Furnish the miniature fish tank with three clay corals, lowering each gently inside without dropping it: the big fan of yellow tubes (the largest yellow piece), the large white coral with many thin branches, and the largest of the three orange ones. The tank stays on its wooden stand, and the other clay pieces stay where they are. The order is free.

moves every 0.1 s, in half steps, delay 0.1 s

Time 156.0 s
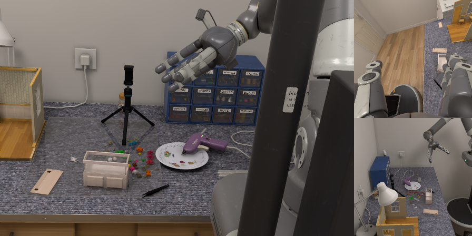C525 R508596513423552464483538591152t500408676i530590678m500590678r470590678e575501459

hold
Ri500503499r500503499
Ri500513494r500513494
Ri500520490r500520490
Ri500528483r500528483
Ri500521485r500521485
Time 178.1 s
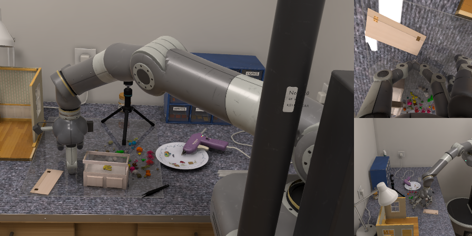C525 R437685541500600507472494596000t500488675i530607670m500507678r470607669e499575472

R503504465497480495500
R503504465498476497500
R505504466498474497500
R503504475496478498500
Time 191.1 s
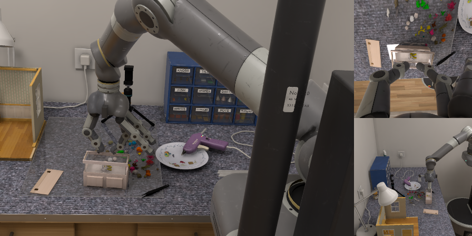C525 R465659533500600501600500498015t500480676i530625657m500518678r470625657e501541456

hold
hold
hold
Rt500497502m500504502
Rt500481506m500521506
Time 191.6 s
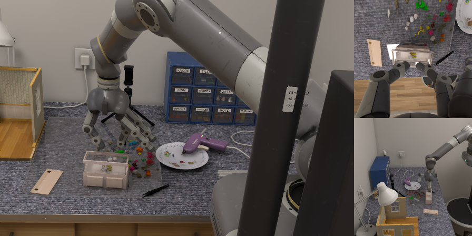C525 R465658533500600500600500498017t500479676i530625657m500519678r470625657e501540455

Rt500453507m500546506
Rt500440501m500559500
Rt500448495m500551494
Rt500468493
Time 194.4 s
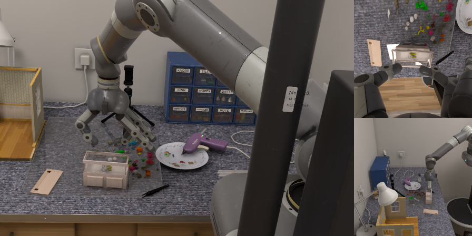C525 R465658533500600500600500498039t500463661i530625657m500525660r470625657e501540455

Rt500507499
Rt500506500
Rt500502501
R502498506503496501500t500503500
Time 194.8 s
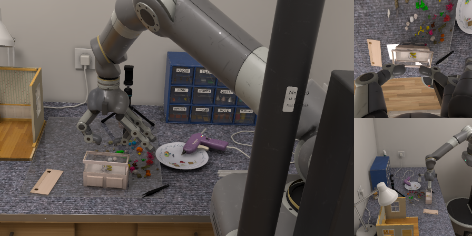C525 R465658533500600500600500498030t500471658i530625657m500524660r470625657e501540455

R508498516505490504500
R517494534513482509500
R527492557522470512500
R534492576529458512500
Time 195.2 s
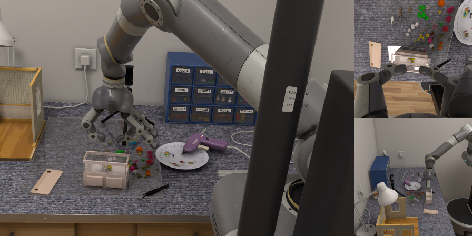C525 R467657539495600508599504509028t500473658i530625657m500524660r470625657e503538456

R542498595533450510500
R545512604529446505500
R545530607521448496500
R541548605510452489500
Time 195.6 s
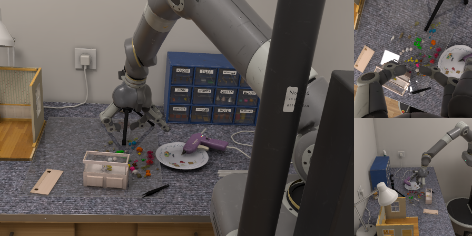C525 R476658560485596524588502547028t500473658i530625657m500524660r470625657e514534466

R536562598502458485500
R532568584494464483500
R523566561492472484500
R517562549490476485500
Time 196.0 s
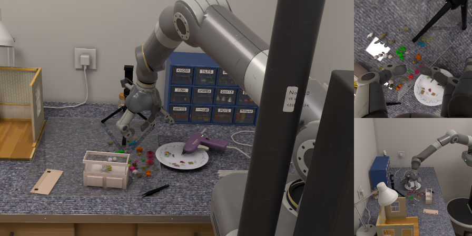C525 R483672580490598518569494572028t500473658i530625657m500524660r470625657e519552485

R512552533491482487500
R507544519492490491500
R502526506495494496500
R501510502499498498500
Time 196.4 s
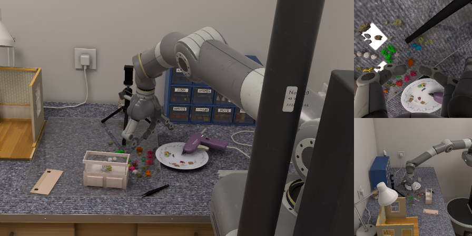C525 R486682586497599511560493580028t500473658i530625657m500524660r470625657e522575493

R500500500
hold
hold
R500506500500502500500
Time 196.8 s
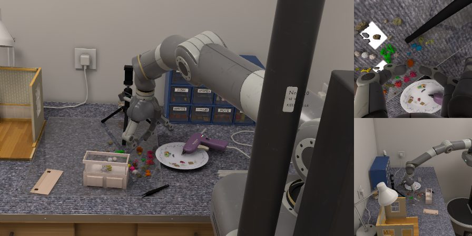C525 R486683586497599511560493580028t500473658i530625657m500524660r470625657e522577494

R499516498500506500500
R497524499500508500500
R497526499500506500500
R500524500
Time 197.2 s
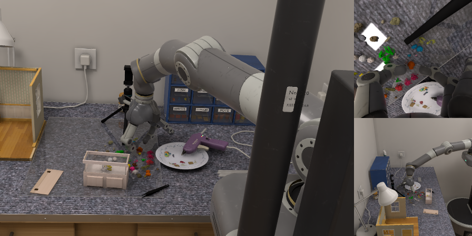C525 R485688586498599510563493577028t500473658i530625657m500524660r470625657e522582494

R500518500
R500512500
R500504500
hold
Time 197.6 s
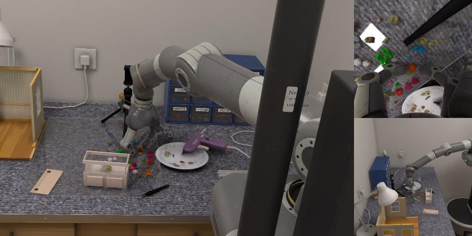C525 R485690586498599511563493577027t500473657i530625657m500524660r470625657e523584494

hold
Rt500500501m500499500
Rt500504501m500495500
Rm500495500
Rt500504500m500495500
Rt500503500m500495500
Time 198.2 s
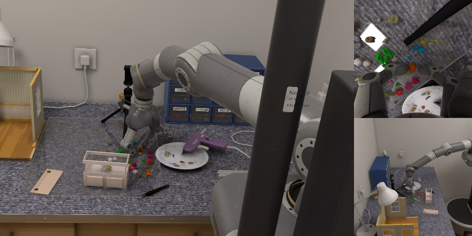C525 R485690586497599511563493577021t500476658i530625657m500521660r470625657e523584494

Rt500503500m500495500
Rt500503500m500495500
Rt500499500m500499499
Rt500500499i500498502m500497498r500497502
Rt500501499i500493506m500495497r500493506
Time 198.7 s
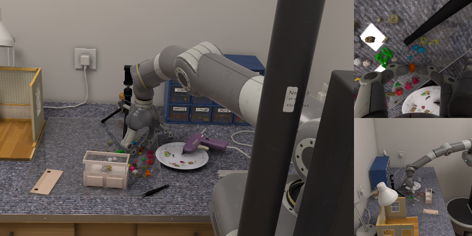C525 R485690586498599511563493577014t500479658i530625657m500516661r470625657e523584494

Rt500502499i500493506r500493506
Rt500503499i500492506r500492506
Ri500492506r500492506
Rt500502500i500492506m500498500r500492506
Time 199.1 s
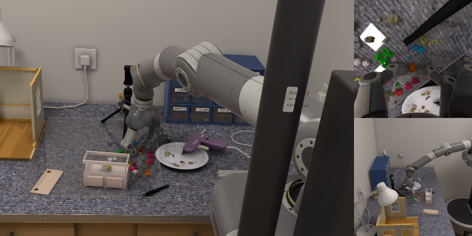C525 R485690586498599511563493577013t500478657i530616664m500515660r470616664e523584494

Ri500493505r500493504
Ri500497502r500497502
Rm500497499
Rt500503499i500499500m500496498r500499500
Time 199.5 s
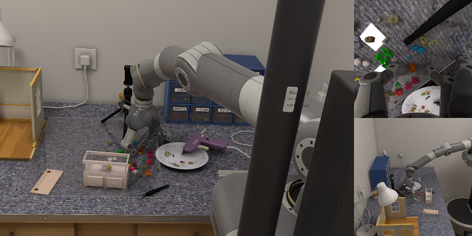C525 R485690586498599511563493577013t500479658i530609669m500515660r470609669e522584494

R500498500i500498501r500497501
R500494500i500496502m500495498r500496502
R500484500i500496503r500496503
R500474500t500502499i500499501m500497499r500499501
R500472500i500502499r500502499
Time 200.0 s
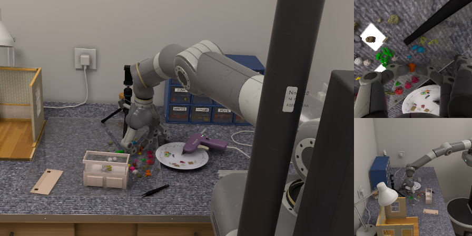C525 R485689586498599511563493577013t500479658i530606671m500515660r470606670e522582494

R500478500i500503498r500504498
R500486500i500503498r500504498
R500496500500502500500
R500500500
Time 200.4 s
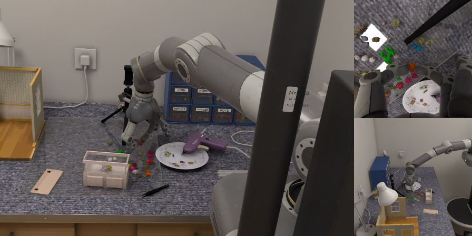C525 R485684586498599511563493577013t500479658i530608669m500515660r470609669e522578494

Ri500502499r500501499
hold
R502494499
R501486497501502502500
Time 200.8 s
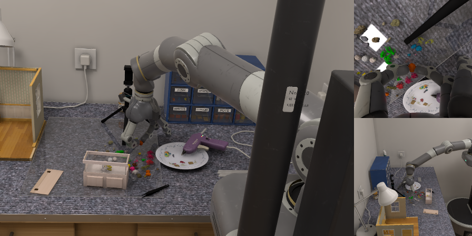C525 R485684586498599511564493577013t500479658i530611668m500515660r470610668e522578494

R497470492502506503500
R495454484503512505500
R488442470503520508500
R483432454504524510500
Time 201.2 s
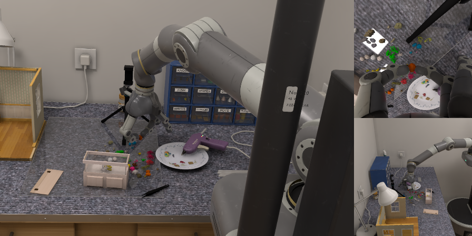C525 R484674582494599513571495570013t500479658i530611668m500515660r470611668e520564489

R479428442504528510500e474400441
R477430434502530511500e477408434
R474438429499530510500r500499501
R473444427496532509500t500503499i500499500m500496498r500497502
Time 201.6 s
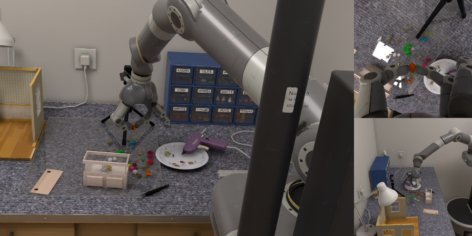C525 R479661570490598517584499555013t500479658i530611668m500515660r470611668e516547479

R470456427494532506500i500498501m500495498r500496503
R469470425492532503500i500496502r500495503
R470484427490532499500i500494504r500496502
R473496432487530499500i500494504r500497502
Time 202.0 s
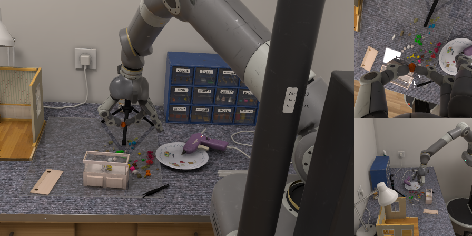C525 R473652554489598516595505532012t500479658i530608670m500515660r470606671e512534465

R473506439487526499500i500494503r500496502
R476512444488524496500i500497501r500496502
R479520449487524494500
R482524457488522493500i500499500
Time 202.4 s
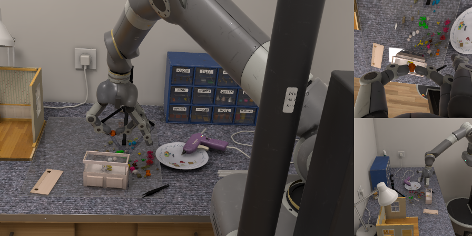C525 R467654539494600508599505509012t500479658i530601673m500515660r470601673e505535456

R485530469488516493500
R490530480490512495500
R496526490492508495500
R499518498496504498500
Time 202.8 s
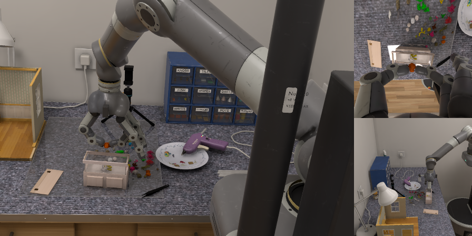C525 R465660534499600502600501499012t500479658i530600673m500515660r470601674e502540455

R502510499i500501500
R500502500t500502499i500504498m500497499r500504498
Ri500506497r500506497
Ri500507496r500507496
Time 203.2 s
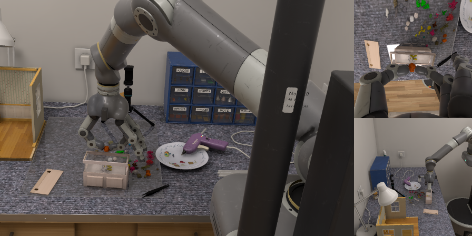C525 R464662534500600501600500498012t500479658i530603672m500515661r470604672e501542456

Ri500506497r500505497
R500504500
R500512500497498499500i500502499r500503498
R502524499
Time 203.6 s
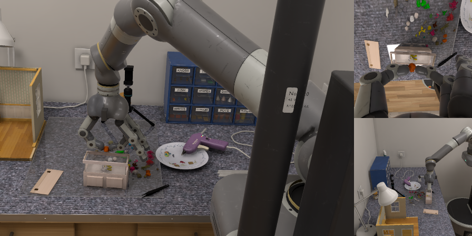C525 R464663534500600500600500498012t500479658i530609669m500515661r470608669e501542456

R503534501
R502538499
R500536500
R500528500
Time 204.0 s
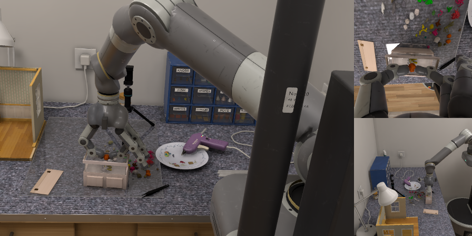C525 R465670533500600499600500499012t500479658i530610669m500515661r470610668e500546459

R500518500
R502510499
hold
hold
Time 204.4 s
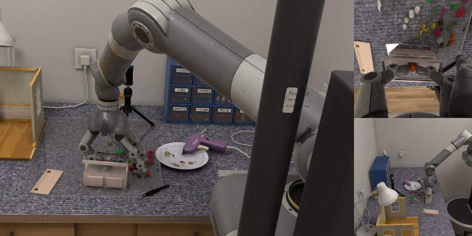C525 R465674533500600499600500499012t500479658i530610669m500515661r470610668e499549460

Ri500501499
Rt500501499m500498499
Rt500499500i500500501m500501500
Rt500498500i500500501m500502500
hold
Ri500499500
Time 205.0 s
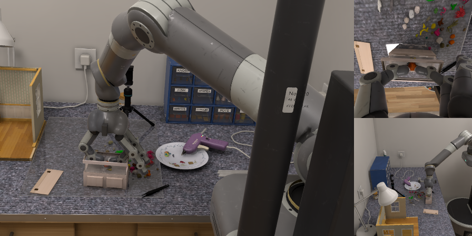C525 R465674533500600500600500499014t500478658i530611668m500516661r470610668e499549460

Rt500499500i500502498
Rm500501500
Rt500499500i500504497
Ri500504497m500502500
Rt500498500
hold
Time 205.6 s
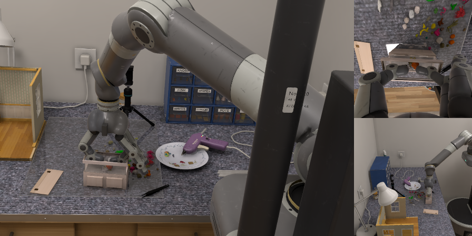C525 R465674533500600500600500499015t500478657i530607671m500516660r470610668e499549460

R500492500t500498501m500502501
R500480500
R500458500t500501500i500506496m500502500r500503498
R500434500t500503500i500512491r500509494
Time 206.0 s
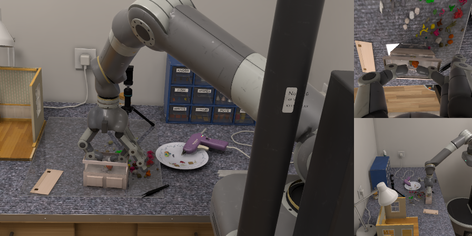C525 R465671533500600500600500499018t500476658i530606671m500518661r470610668e499548459

R500432500i500514489m500500499r500511492
R500450500i500510492r500509493
R500474500i500507495r500505495
Rr500504496
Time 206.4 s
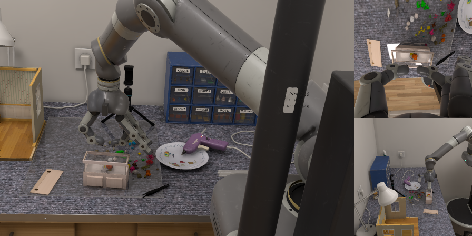C525 R465658534500600500600500499016t500479658i530615665m500519660r470621660e502540456

Ri500505496r500504496
Ri500506494
R500500500t500499500i500506495m500501500
R503490498503500501500t500491500i500505496m500510500
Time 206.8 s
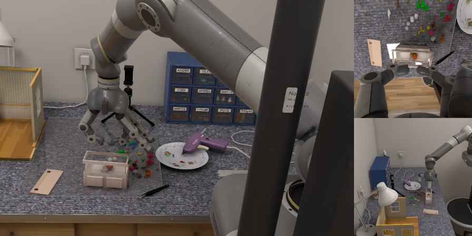C525 R465658534500600500600500499016t500479658i530620661m500519660r470621660e502540456

R506476494505500504500t500483502m500518503
R512452485512500511500t500482509m500524516e514444455
R526430474520500516500t500474517i500501499m500524517e532410432
R536420460523500521500t500470515m500525512r500505496e557392426
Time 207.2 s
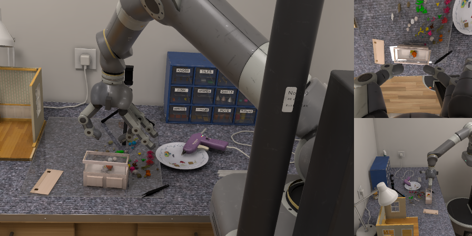C525 R467648531492599509600508499062t500459667i530625657m500544674r470621660e506528447

R545428452523500521500t500469509m500526504
R544444453521500518500t500470503m500527501
R531462463515500512500t500473500m500528500r500501499
R519478478506500506500t500479499m500522500
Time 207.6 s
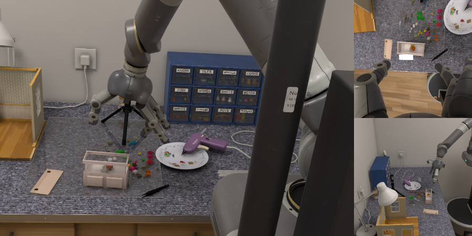C525 R476635521478595524598522502133t500421677i530625657m500578679r470625656e522508434

R507492493501500502500t500485499
Rt500493500
Rt500497500
hold
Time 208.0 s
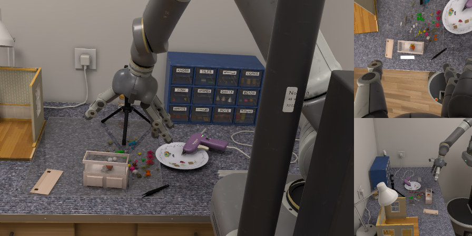C525 R477634520477594524597523502152t500407676i530625657m500591678r470625657e524507433

hold
hold
hold
hold
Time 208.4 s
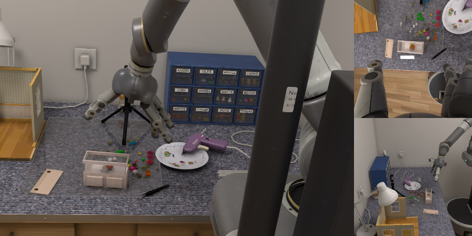C525 R477634520477594524597523502152t500407676i530625657m500591678r470625657e524507433

hold
hold
hold
hold
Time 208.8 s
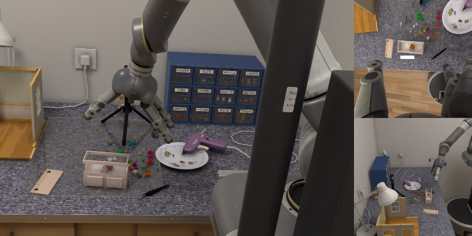C525 R477634520477594524597523502152t500407676i530625657m500591678r470625657e524507433

done
